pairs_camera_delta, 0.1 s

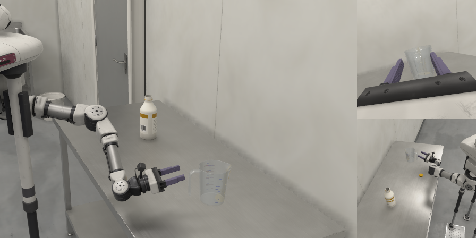R 2 204 1628, 95 -27 15, 24 35 -90, 66. Camera 899, 3 -93 -35

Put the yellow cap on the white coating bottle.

position x=-2 y=+0 z=+0 rotation rx=-0.1 ry=+0.0 rz=-0.2
